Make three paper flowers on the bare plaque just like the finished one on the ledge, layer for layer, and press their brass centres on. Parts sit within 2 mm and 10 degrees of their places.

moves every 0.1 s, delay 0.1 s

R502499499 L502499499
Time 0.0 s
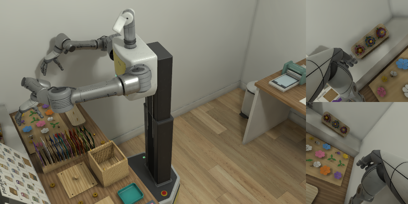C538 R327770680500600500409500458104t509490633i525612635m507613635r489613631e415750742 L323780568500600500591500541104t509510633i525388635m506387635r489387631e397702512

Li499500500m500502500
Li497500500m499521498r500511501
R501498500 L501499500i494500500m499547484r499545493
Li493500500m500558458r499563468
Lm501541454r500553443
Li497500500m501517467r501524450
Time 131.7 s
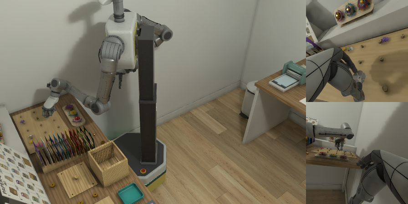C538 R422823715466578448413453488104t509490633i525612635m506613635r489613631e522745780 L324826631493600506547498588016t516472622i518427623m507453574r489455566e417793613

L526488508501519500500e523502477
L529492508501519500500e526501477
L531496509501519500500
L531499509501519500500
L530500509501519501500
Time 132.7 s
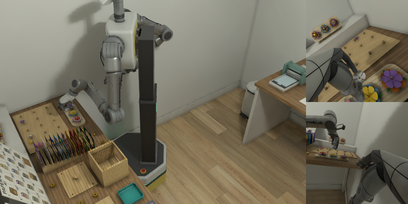C538 R422823715466578448413453488104t509490633i525612635m506613635r489613631e522745780 L352821640497599510592499539016t516472622i518427623m507453574r489455566e441791588

L516505504501518500500
L510507503501514500500
L504509502
L501508500500502500500
L500505500
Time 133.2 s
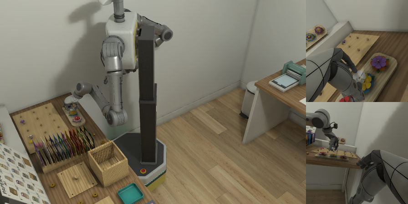C538 R422823715466578448413453488104t509490633i525612635m506613635r489613631e522745780 L360824642499599511599499514016t516472622i518427623m507453574r489455566e446787577

hold
L500500500501500500500
hold
hold
L499502500
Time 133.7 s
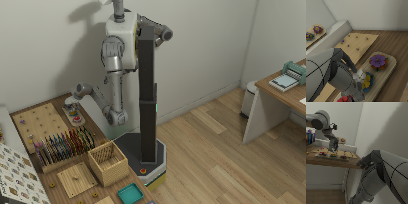C538 R422823715466578448413453488104t509490633i525612635m506613635r489613631e522745780 L360825642499599512599499513016t516472622i518427623m507453574r489455566e447787577

L499505501500501500500
L499508501
L500509500e499498497
L501509499e500498498
L500507499
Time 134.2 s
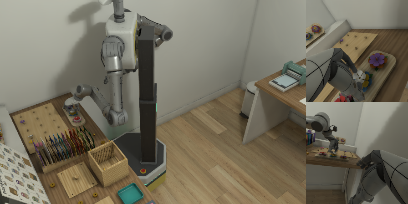C538 R422823715466578448413453488104t509490633i525612635m506613635r489613631e522745780 L359828642500599512599499513016t516472622i518427623m507453574r489455566e446787577

L500504500
L500502500
hold
hold
Lt500498500
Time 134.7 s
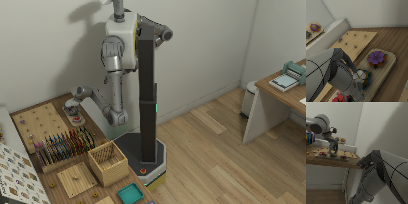C538 R422823715466578448413453488104t509490633i525612635m506613635r489613631e522745780 L359831642499599512599499513016t516472622i518427623m507453574r489455566e447786577

L500499500t500499500i500501500
Lt500501500i500499500
L500499500
Lt500502500i500498500
Lt499504500i499496500m500500502r500500502
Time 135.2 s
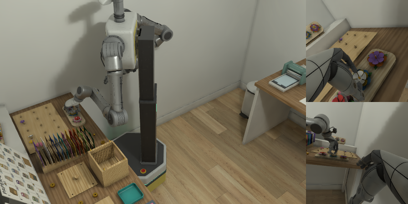C538 R422823715466578448413453488104t509490633i525612635m506613635r489613631e522745780 L359830642499599512599499513017t516473622i517426623m507453574r489455566e447786577

Lt499506500i499494500m500500504r500501504
Lm500500505r500501504
Lr500501503
Lm500500502r500500502
L500499500m500500501
L501495500
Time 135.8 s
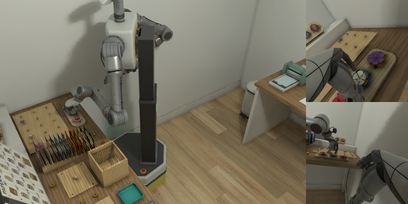C538 R422823715466578448413453488104t509490633i525612635m506613635r489613631e522745780 L359830642499599512599499513026t515479622i517420623m507453579r489457570e447786577

L501491500m500500501
L501487500
L499486500
L499491500
hold
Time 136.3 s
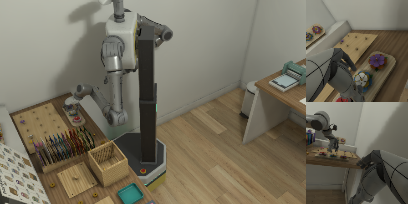C538 R422823715466578448413453488104t509490633i525612635m506613635r489613631e522745780 L360826642499599512599499513026t515479622i517420623m507453580r489456571e446786577

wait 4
L500500500
hold
hold
Le505503506
Le517509521
Le526512534
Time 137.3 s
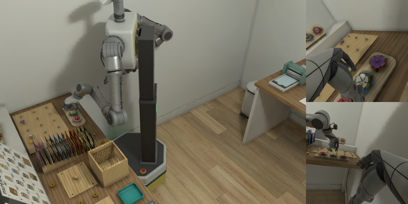C538 R422823715466578448413453488104t509490633i525612635m506613635r489613631e522745780 L359825642499599512599499513026t515479622i517420623m507453580r489456571e446787578

Le528512541
L500500501500500500500e527510545
L500500500e524508544
Le515504529
L500500499
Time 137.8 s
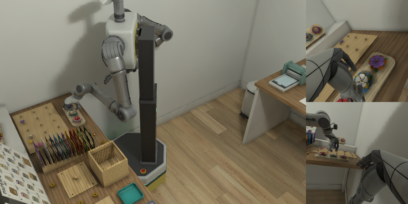C538 R422823715466578448413453488104t509490633i525612635m506613635r489613631e522745780 L360825643500599513599498512026t515479622i517420623m507453580r489456571e459792597

hold
hold
hold
L497500494500494501500t500501500i500499500
L494500486500487502500
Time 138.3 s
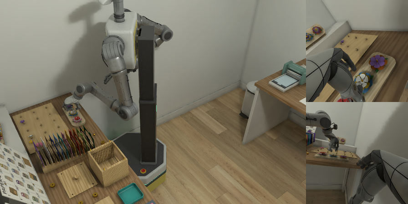C538 R422823715466578448413453488104t509490633i525612635m506613635r489613631e522745780 L359825642500599512599499512026t515479622i517420623m507453580r489456571e461792600

L489500475501482502500e498501501
L485500467501481502500e493501493
L481499460500480502500e491501496
L479499458500480503500e491502505
L478498457500479503500e487503503
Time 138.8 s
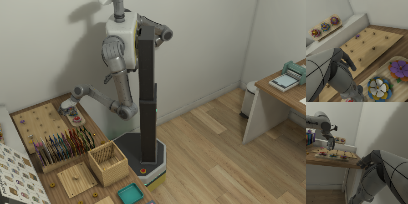C538 R422823715466578448413453488104t509490633i525612635m506613635r489613631e522745780 L353825630493599512592501540027t515479622i517419623m507453580r489456571e459793601

L477498456500479503500e482503497
L476498455500480502500e478501490
L475499454500480502500e477500493
L475500455500479503500e476501499
L475501455500479503500e474502503
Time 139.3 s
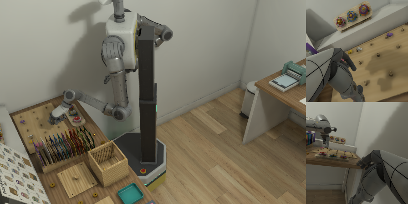C538 R422823715466578448413453488104t509490633i525612635m506613635r489613631e522745780 L341824607485598510572504570027t515480622i517419623m507453580r489456571e450794599

L475501454500480503500e472502502
L476500453499480503500e470501501
L478501452499479502500e470499501
L480502454500479502500e470498501
L482503462500481502500e471498502
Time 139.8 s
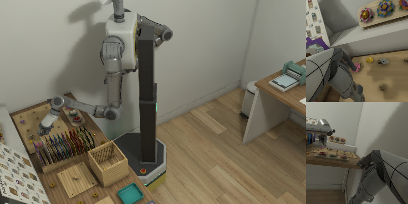C538 R422823715466578448413453488104t509490633i525612635m506613635r489613631e522745780 L328825583478598504542506591027t515480622i517419623m507453580r489456571e436794599

L485503471500483502500e474498503
L490506482499488502500
L496509491
L500507497
hold
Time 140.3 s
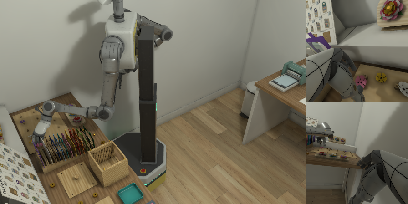C538 R422823715466578448413453488104t509490633i525612635m506613635r489613631e522745780 L321828570475597499518506598027t515480622i517419623m507453580r489456571e426793600

hold
hold
L500500500501495500500e495499497
L500499500502490500500e491498496
L500498500503486501500e487498500
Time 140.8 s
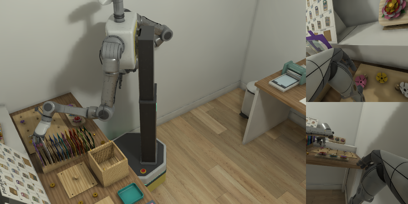C538 R422823715466578448413453488104t509490633i525612635m506613635r489613631e522745780 L322829569475597498514506599027t515480622i517419623m507453580r489456571e426793600

L501498501503484501500e485497502
L501498501503483500500e484497501
L501498500503483500500
L500497500503484500500
L501497500502485500500
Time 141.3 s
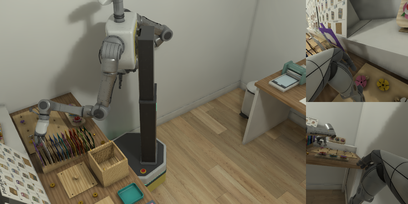C538 R422823715466578448413453488104t509490633i525612635m506613635r489613631e522745780 L322828569474597496486500599027t515480622i517419623m507453580r489456571e418792601

L501499499501489500500
L501503499501494500500
hold
L501501500500499500500
L501500500
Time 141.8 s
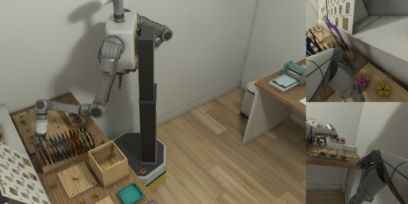C538 R422823715466578448413453488104t509490633i525612635m506613635r489613631e522745780 L322829569475597494472498596027t515480622i517419623m507453580r489456571e414792605

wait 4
L501498499
hold
L501499500
hold
hold
L501506500
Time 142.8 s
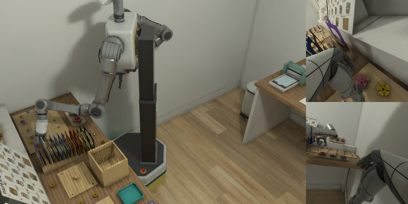C538 R422823715466578448413453488104t509490633i525612635m506613635r489613631e522745780 L322828569475597494472499596027t515480622i517419623m507453580r489456571e414792605

L501512500
L501515501
L501512501e502500498
L501507501
hold
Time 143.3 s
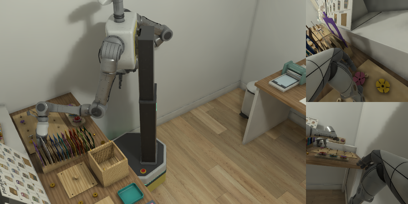C538 R422823715466578448413453488104t509490633i525612635m506613635r489613631e522745780 L322834569475597494472499596027t515480622i517419623m507453580r489456571e414792605

hold
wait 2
Lt500499500i500502500
Lt501495500i501505500
Lt501492500i501508500
Lt502490500i501505500
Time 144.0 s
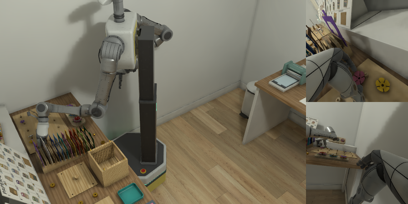C538 R422823715466578448413453488104t509490633i525612635m506613635r489613631e522745780 L322835569475597494472499596023t515477622i517422623m507453580r489456571e414792605

Lt500496500i500505500
Li500501500
Lt500499500i500504499m500500499r500500499
Lm500500497r500500497
Lt500497499m500500496
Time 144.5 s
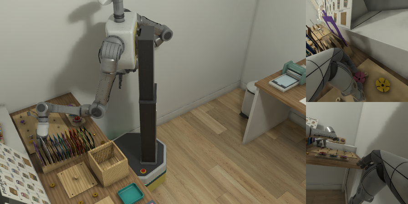C538 R422823715466578448413453488104t509490633i525612635m506613635r489613631e522745780 L322834569475597494472499596017t516472622i517426624m507453580r489456570e414792605

L500498499r500500497
L500496499m500500497r500499497
L500493499
L501492500
L501493500
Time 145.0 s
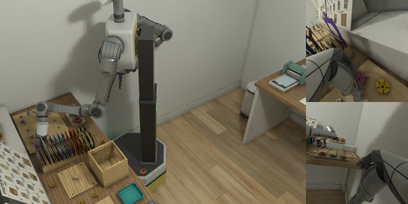C538 R422823715466578448413453488104t509490633i525612635m506613635r489613631e522745780 L321833569475597494472499596016t516472622i517427624m507453575r489455566e414792605

hold
hold
hold
L500492501500502500500
L501484505500504500500
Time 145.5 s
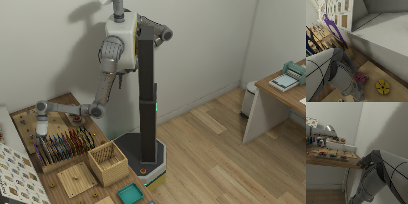C538 R422823715466578448413453488104t509490633i525612635m506613635r489613631e522745780 L322832569475597494472499596016t516472622i517427624m507453575r489455566e414792605

L506479516499508500500
L511478529499512499500
L515482541499514499500e520506507
L517488548498514498500e522506510
L517494552498514498500e522506513
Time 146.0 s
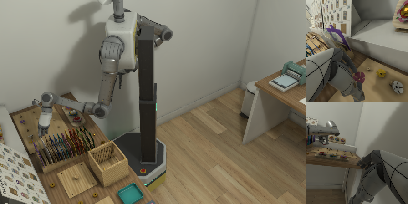C538 R422823715466578448413453488104t509490633i525612635m506613635r489613631e522745780 L326822582475597497490501599016t516472622i517427624m507453575r489455566e420793606

L516497553499514499500e521505516
L515500554500514499500e520504515
L515501554499515498500
L516500552499515498500
L517500551499514498500
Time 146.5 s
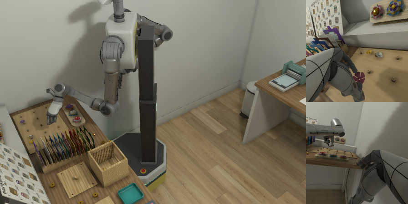C538 R422823715466578448413453488104t509490633i525612635m506613635r489613631e522745780 L334821610477597500515504599016t516472622i517427624m507453575r489455566e430796613

L517498551499514499500e515501512
L517498553499514499500e512501511
L517497554500514499500e510501512
L516498554500514498500e508500515
L516499554499515498500e507500515
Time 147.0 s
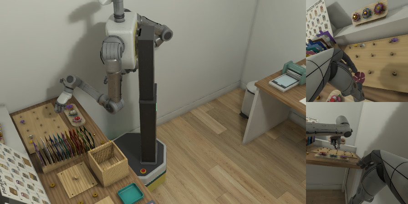C538 R422823715466578448413453488104t509490633i525612635m506613635r489613631e522745780 L343820637480598503539506592016t516472622i517427624m507453575r489455566e437796620

L515502552499515498500e506499513
L513505544500514499500e505500509
L510507533500512499500e504500505
L506511517500508499500e503500500
L502512505e503500497
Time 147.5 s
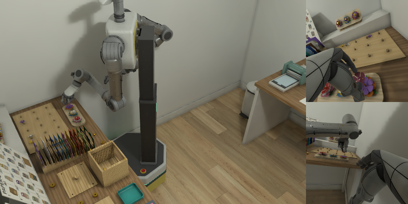C538 R422823715466578448413453488104t509490633i525612635m506613635r489613631e522745780 L349822660483598504559507580016t516472622i517427624m507453575r489455566e440796626

L500509499
L500504498
hold
hold
hold
hold
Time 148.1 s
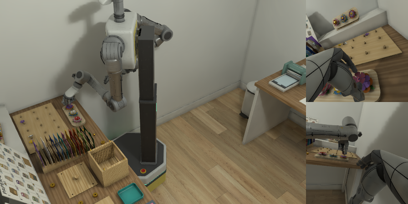C538 R422823715466578448413453488104t509490633i525612635m506613635r489613631e522745780 L349825660483598505561506579016t516472622i517427624m507453575r489455566e441796625

hold
L499500498
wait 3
L500501500501500501500
L500504500503500502500
L500507499
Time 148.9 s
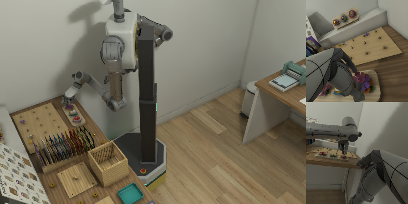C538 R422823715466578448413453488104t509490633i525612635m506613635r489613631e522745780 L349825660483598506561506579016t516472622i517427624m507453575r489455566e441796625

L500509498501500501500
L499509499
L499508500
L500505500
hold
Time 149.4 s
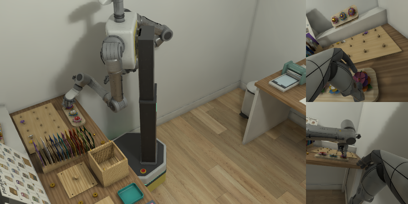C538 R422823715466578448413453488104t509490633i525612635m506613635r489613631e522745780 L348830660481598507560506579016t516472622i517427624m507453575r489455566e442796624

hold
hold
Lt500498500
Lt500501500i500499499m500500502r500501502
Lt499505500i499495500m500500505r500501505
Lt499506500i499493500m500500505r500501505
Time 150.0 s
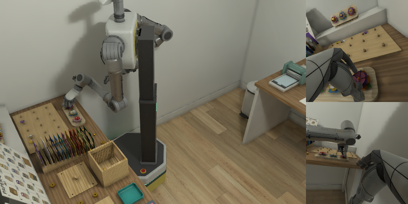C538 R422823715466578448413453488104t509490633i525612635m506613635r489613631e522745780 L349830660481598507560506579017t516473622i517426623m507453576r489456567e442796624

hold
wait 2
Lt500501500
L500497499
L500492499
L494489497500499500500
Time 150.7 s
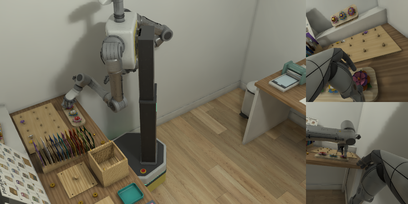C538 R422823715466578448413453488104t509490633i525612635m506613635r489613631e522745780 L349830660481598507560506579026t515479622i517420624m507453580r489457571e442796624

L486490493501497500500
L474493486501495500500e478499501
L463497478501493500500e469498499
L456498474502492500500e464497499
L453497472502492500500e462496500
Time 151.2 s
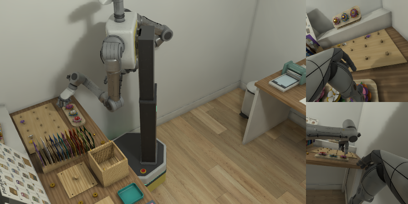C538 R422823715466578448413453488104t509490633i525612635m506613635r489613631e522745780 L339826655481598507555505583026t515479622i517420624m507453580r489457571e434796625

L452497473502493500500e460494500
L452498475501493500500e458492500
L451499476501492500500e453488493
L450500476501492500500e450485487
L449500474502492500500e451483487
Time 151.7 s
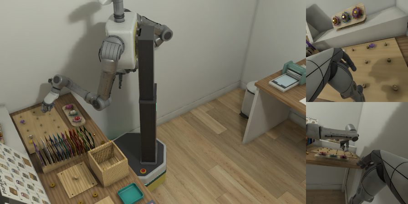C538 R422823715466578448413453488104t509490633i525612635m506613635r489613631e522745780 L314826642481598508543501590026t515479622i517420624m507453580r489457571e413792624

L451500473502493500500e453480485
L452499473502493501500e455478488
L452499473501492501500e456476494
L456499476501492501500e459476501
L461500479501493500500
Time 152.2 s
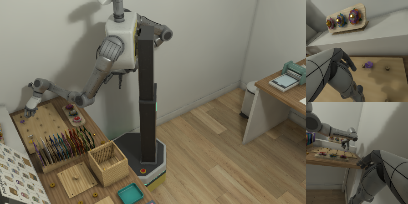C538 R422823715466578448413453488104t509490633i525612635m506613635r489613631e522745780 L288826629480598508531499595026t515479622i517420624m507453580r489457571e389782619

L472503485501495500500
L486508492501497501500
L497509497
L501505499
hold
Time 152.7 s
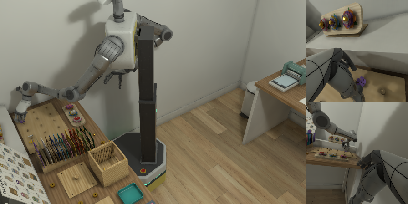C538 R422823715466578448413453488104t509490633i525612635m506613635r489613631e523745780 L276829623480598508523497597026t515479622i517420624m507453580r489457571e377774621

hold
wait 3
L501499500
hold
L501499500
hold
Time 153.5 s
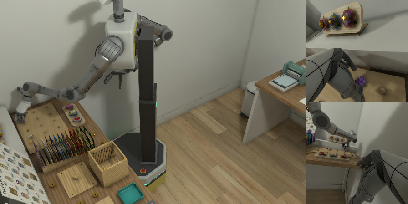C538 R422823715466578448413453488104t509490633i525612635m506613635r489613631e523745780 L276829623479598508523497597026t515479622i517420624m507453580r489457571e377774621

hold
L502506499t500497500i500504500
L503513499t500498500i500503500
L503515499t500497499i500503499m500500497r500500498
L501511499t500498500i500501500m500500501r500500501
L501506500t500498500i500503500m499500500r499500500
Lt500500501i500500501m500500502r500500501
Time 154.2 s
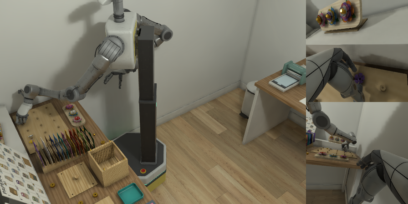C538 R422823715466578448413453488104t509490633i525612635m506613635r489613631e523745780 L277835623479598508523497597022t515476622i517423623m507453578r489457570e378774622

hold
Li500499500
Lt500498500i500502500
Lt501494500i501506500
Lt501491500i501509500
Lt502490500i501505500
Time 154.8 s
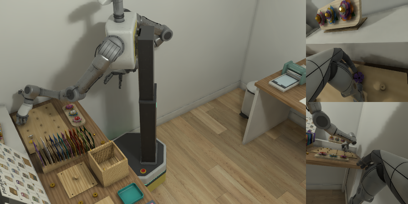C538 R422823715466578448413453488104t509490633i525612635m506613635r489613631e523745780 L277835623479598508523497597018t516474623i517426624m507453580r489457571e378774622

Lt501495500i501506500
Lt500498499i500503499m500500499
Li500504498m500500497r500500497
L501498499t500496499i500505498m500500496
L501495500r500500497
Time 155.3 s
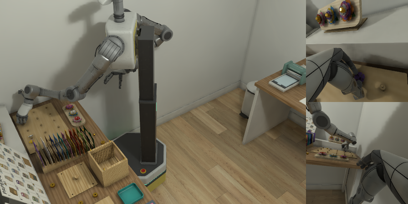C538 R422823715466578448413453488104t509490633i525612635m506613635r489613631e522745780 L277835623479598508523497597009t517468622i518432623m507453579r489457570e378774622

L500492500m500500497r500499497
L499491500
L499493499
hold
hold
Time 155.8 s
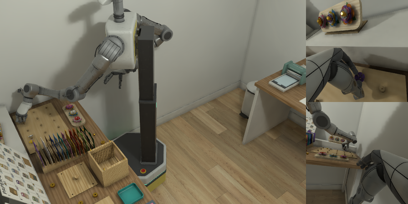C538 R422823715466578448413453488104t509490633i525612635m506613635r489613631e523745780 L276832623479598508523497597009t517468623i518433624m507453575r489456566e377774621

hold
L503492500500501500500
L506484501500503500500
L516479503500507500500
L529478505500511500500e527518476
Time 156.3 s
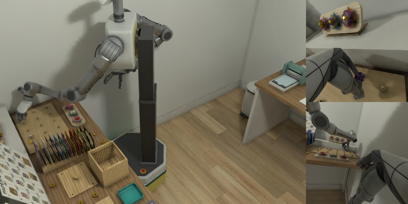C538 R422823715466578448413453488104t509490633i525612635m506613635r489613631e523745780 L277828624479598508526497597009t517468623i518433624m507453575r489456566e379775620

L544481507500513500500e538523472
L554485509500514499500e545525475
L557491510500514499500e548524480
L556495511500514499500e547519481
L555498512500514499500e547515482
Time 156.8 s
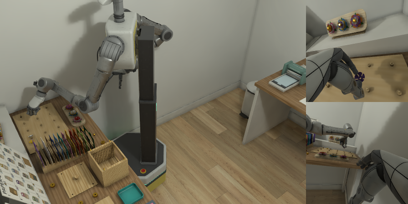C538 R422823715466578448413453488104t509490633i525612635m506613635r489613631e523745780 L301820628481598512547498588009t517468623i518433624m507453575r489456566e399786609

L556500512500514499500e547513483
L557501512500513499500e547511483
L558502512500513499500e547508482
L557502512500514499500e547504482
L557503513500514499500e547502482
